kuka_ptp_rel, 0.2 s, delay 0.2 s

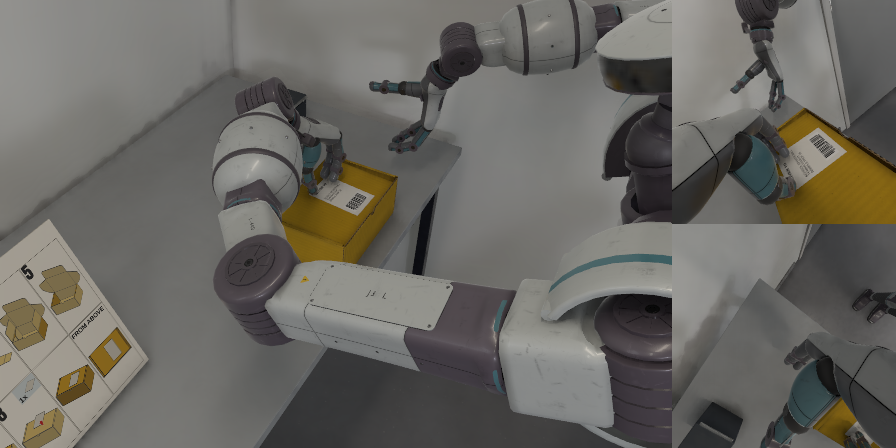R joints 54 89 -45 112 74 -52 -154, 653 -563 948, 89 5 -46, -46 0 -89, 119, tips 21 -14 152, 30 128 154, 6 130 155. L joints 94 1 -76 66 -85 67 137, 686 -308 921, -8 -2 -100, 21 98 -4, 35, tips 21 -30 153, 30 -86 155, 6 -86 155. Torso joints 471. Base. Camera 156 753 1810, 32 -69 -65, -89 -45 4

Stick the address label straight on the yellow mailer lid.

R: PTP_REL {A1 -0.01, A2 -0.02, A3 -0.01, A4 -0.09, A5 0.06, A6 0.04, A7 -0.09}
L: PTP_REL {A1 -0.77, A2 0.43, A3 0.60, A4 0.86, A5 -0.49, A6 -2.16, A7 -0.45}
L: GRIP(35.7)
L: SET_thumb({thumb_x -0.4, thumb_y -1.0, thumb_z 0.9})
